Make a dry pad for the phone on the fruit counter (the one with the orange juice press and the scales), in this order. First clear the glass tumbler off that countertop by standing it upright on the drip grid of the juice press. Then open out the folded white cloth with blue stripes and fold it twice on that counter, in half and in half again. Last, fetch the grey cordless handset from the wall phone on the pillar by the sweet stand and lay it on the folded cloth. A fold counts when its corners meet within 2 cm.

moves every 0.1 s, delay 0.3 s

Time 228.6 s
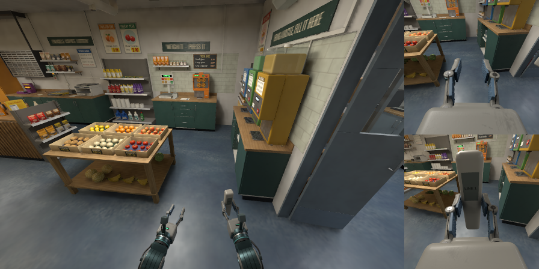C529 R536655349483500598598500517039e569711239 L474663347524510597597505476044e436711236 E500529

B567500503
B564500503
B561500503
B558500503
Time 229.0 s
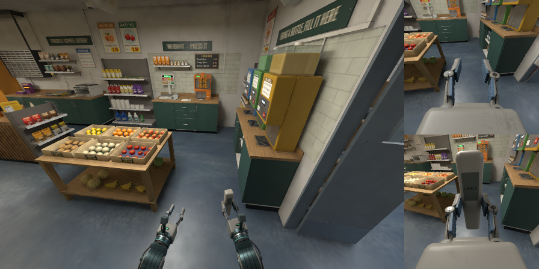C529 R536655349483500598598500517039e569711240 L474663347524510597597505476044e436711237 E500529

B554500502
B550500502
B545500502
B540500502
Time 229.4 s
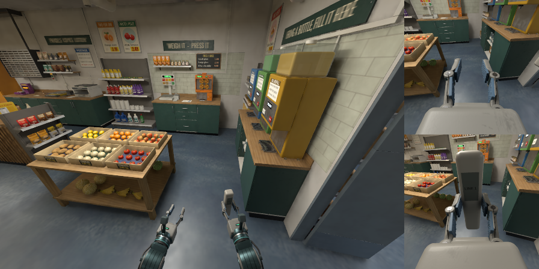C529 R536655349483500598598500517039e569711240 L474663347524510597597505476044e436711237 E500529

B534500502
B530500501
B524500501
B518500501
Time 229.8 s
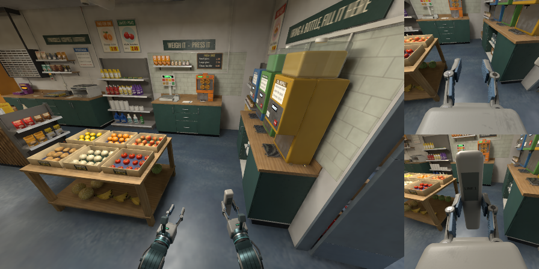C530 R536655349483500598598500517039e569711241 L474663347524510597597505476044e436711238 E500529

B512500501
B507500500
B503500500
B505500500
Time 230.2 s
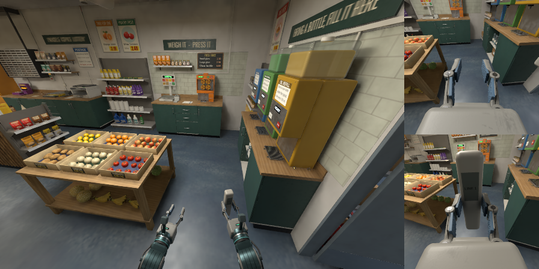C530 R536655349483500598598500517039e569711242 L474663347524510597597505476044e436711239 E500529

B511500500
B517500499
B523501499
B529501499
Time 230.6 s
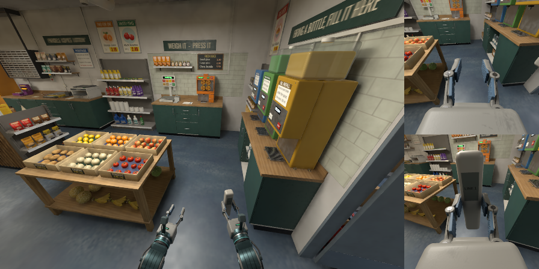C529 R536655350483499598598500517039e569711244 L474663348524510597597505476044e436711241 E500528

B535501499
B540501498
B545501498
B550501498
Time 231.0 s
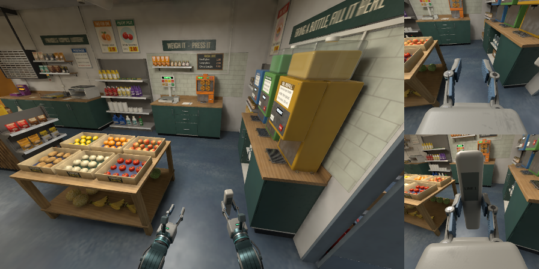C529 R536655350483500598598500517039e569711242 L474663348524510597597505476044e436711239 E500528

B554501498
B558501498
B561502497
B564502497
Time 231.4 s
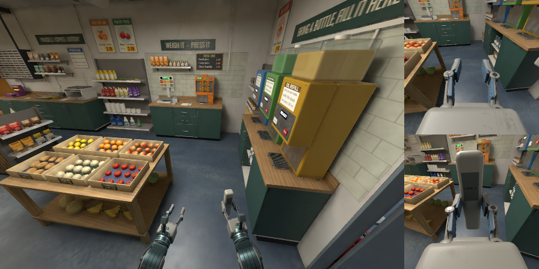C529 R536655350483500598598500517039e569711241 L474663348524510597597505476044e436711238 E500528

B567502498
B570501498
B572501497
B572502497
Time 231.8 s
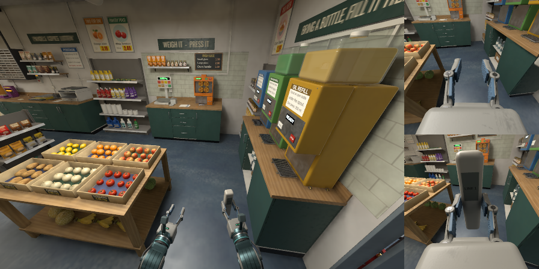C529 R536655349483500598598500517039e569711240 L474663348524510597597505476044e436711237 E500528

B573502497
B573502497
B573502497
B572502497
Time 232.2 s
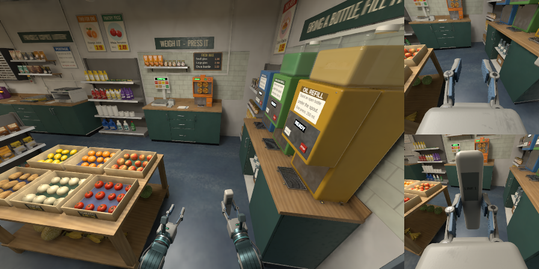C529 R536655349483500598598500517039e569711239 L474663347524510597597505476044e436711236 E500529

B572501497
B569501497
B567502497
B564502498
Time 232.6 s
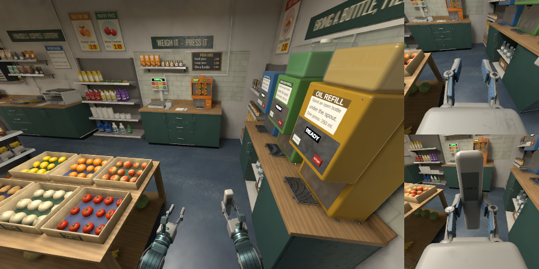C529 R536655349483500598598500517039e569711240 L474663348524510597597505476044e437711237 E500528

B561501498
B557501498
B553501498
B549501498
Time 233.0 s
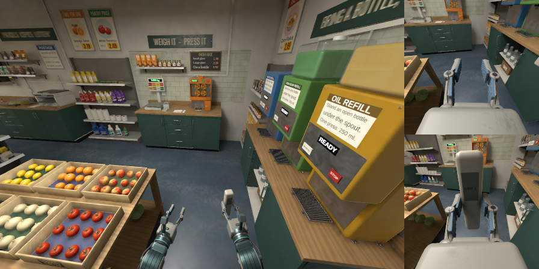C529 R536655349483500598598500517039e569711240 L474663347524510597597505476044e436711237 E500529

B545501498
B539501498
B534501499
B528501499
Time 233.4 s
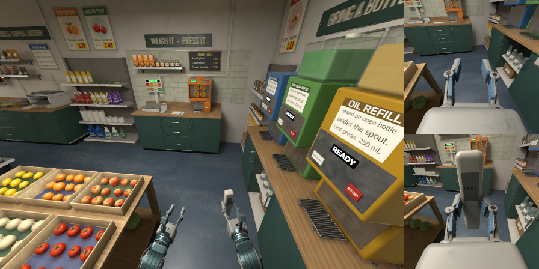C529 R536655349483500598598500517039e569711241 L474663347524510597597505476044e436711238 E500529

B522501499
B517501499
B511500499
B505500500
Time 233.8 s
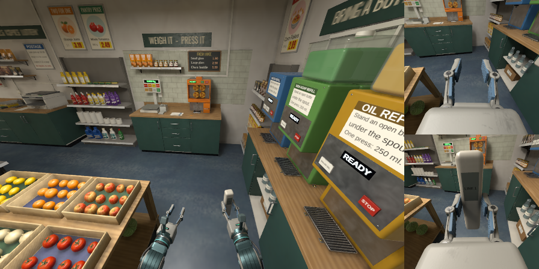C530 R536655349483500598598500517039e569711242 L474663347524510597597505476044e436711238 E500529

B503500500
B507500500
B513500500
B519501499
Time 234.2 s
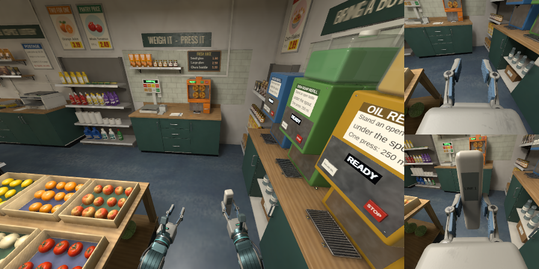C529 R536655349483500598598500517039e569711243 L474663347524510597597505476044e436711240 E500529

B525501499
B531501499
B536501499
B541501499
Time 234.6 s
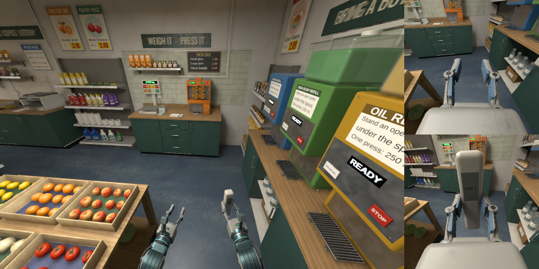C529 R536655350483500598598500517039e569711243 L474663348524510597597505476044e436711240 E500528

B546501498
B551501498
B555501498
B559501498
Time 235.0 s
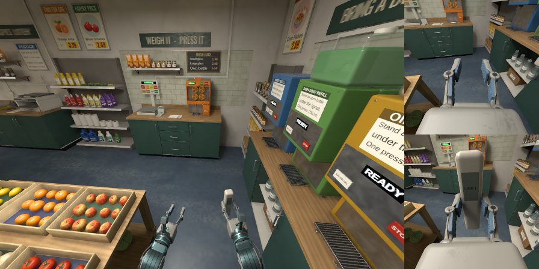C529 R536655350483500598598500517039e569711242 L474663348524510597597505476044e437711239 E500528

B562502498
B566502498
B568502498
B570502498
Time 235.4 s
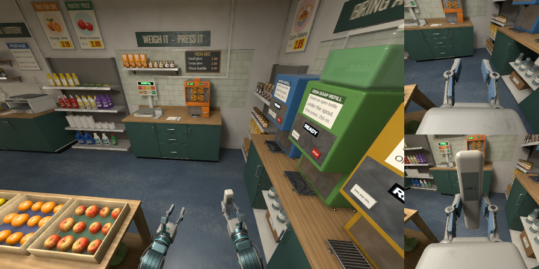C529 R536655349483500598598500517039e569711241 L474663348524510597597505476044e436711238 E500528

B572502498
B572501498
B573501497
B573502497
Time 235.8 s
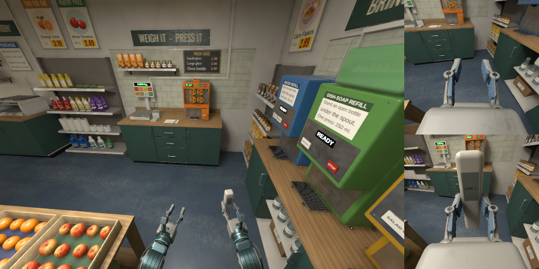C529 R536655349483500598598500517039e569711240 L474663348524510597597505476044e436711237 E500528

B573502498
B572502498
B570501498
B568501497
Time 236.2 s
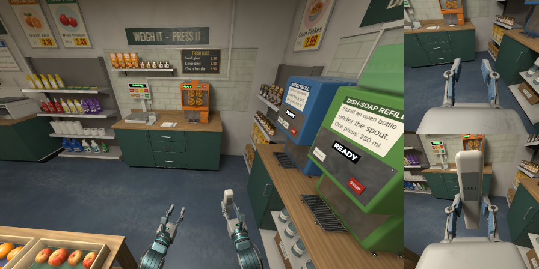C529 R536655349483500598598500517039e569711240 L474663347524510597597505476044e436711236 E500528

B566502497
B564502498
B561502498
B556501498
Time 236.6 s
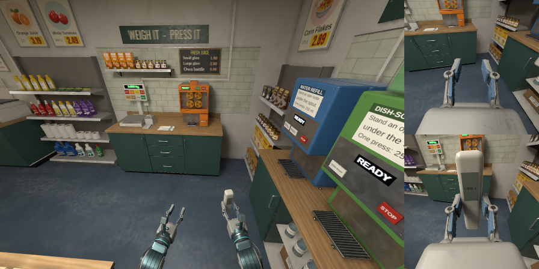C529 R536655349483500598598500517039e569711240 L474663347524510597597505476044e437711237 E500529

B551501499
B547501499
B543501498
B538501499
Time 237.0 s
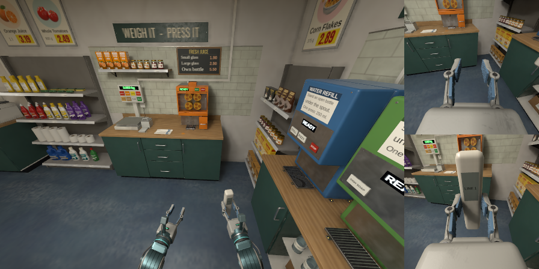C530 R536655349483500598598500517039e569711240 L474663347524510597597505476044e437711237 E500529

B532501499
B527501499
B521501499
B515500500
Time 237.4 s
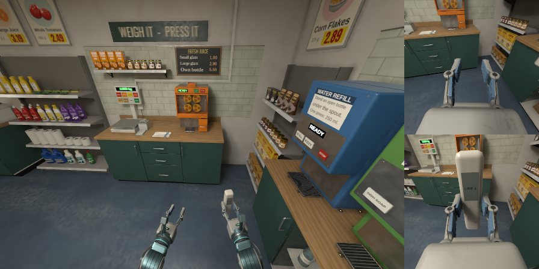C530 R536655349483500598598500517039e569711241 L474663347524511597597505476044e436711238 E500529

B509500500
B504500500
B505501501
B511502502
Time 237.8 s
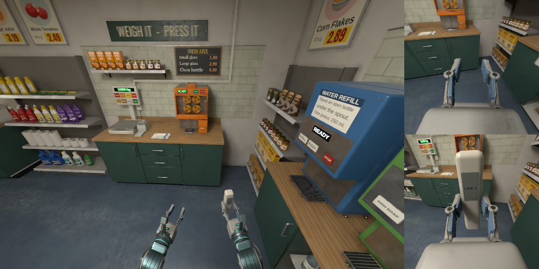C530 R536655349483500598598500517039e569711242 L474663347524510597597505476044e437711239 E500529

B520504504
B528505506
B535506508
B542508510
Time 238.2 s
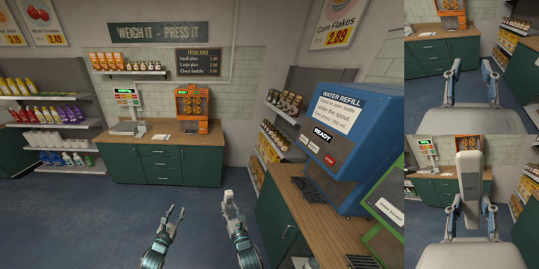C529 R536655350483499598598500517039e569711244 L474663348524510597597505476044e436711241 E500528

B548509511
B553510512
B559511513
B563511514
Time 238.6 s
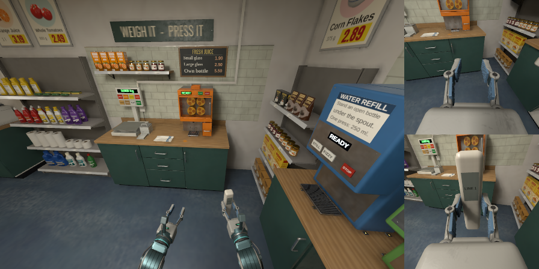C529 R535655350483500598598500517039e569711242 L473663348524510597597505476044e436711239 E500528

B565512515
B568513515
B570513515
B569513516
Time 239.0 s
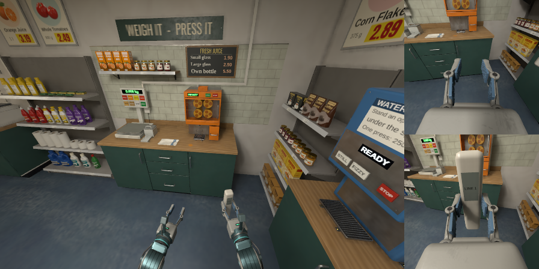C529 R536655349483500598598500517039e569711240 L474663348524510597597505476044e437711237 E500528

B568513516
B567512515
B565512514
B561512514
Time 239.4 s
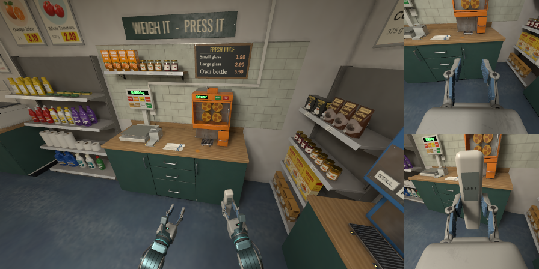C529 R536655349483500598598500517039e569711239 L474663347524510597597505476044e437711237 E500529

B557511513
B552509512
B546508511
B540507509
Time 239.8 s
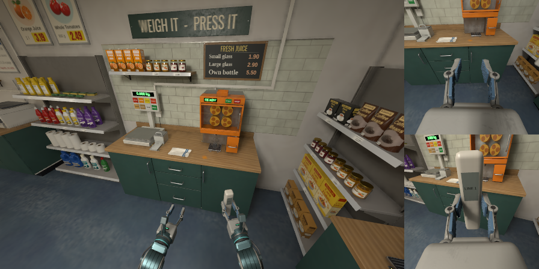C530 R536655349483500598598500517039e569711239 L474663347524511597597505476044e437711237 E500529

B533506507
B526505506
B518503504
B509502502
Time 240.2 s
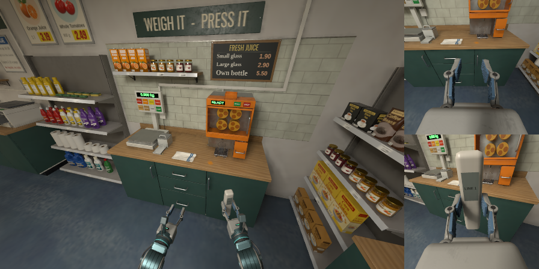C530 R536655349483500598598500517039e570711241 L474663347524510597597505476044e437711238 E500529

B504501500
B504503499
B507507498
B512512497
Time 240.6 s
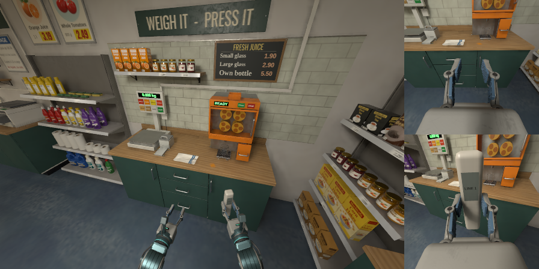C530 R536655349483500598598500517039e570711242 L474663347524510597597505476044e437711239 E500529

B517516495
B522519494
B526523493
B531526492
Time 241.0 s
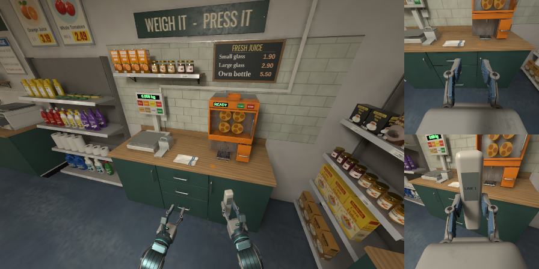C529 R535655350483500598598501517039e568711244 L473663348524510597597506476044e435711240 E500528

B534529491
B538532490
B541535489
B544538489
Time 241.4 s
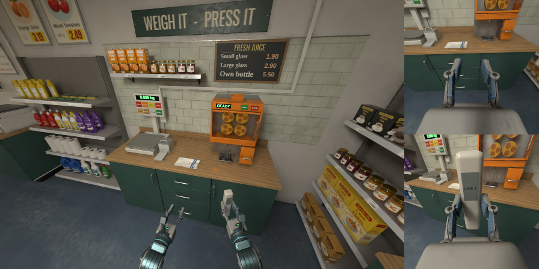C529 R535655350483500598598500517039e569711243 L473663348524510597597505476044e436711239 E500528

B547540488
B549542487
B551544486
B553545486
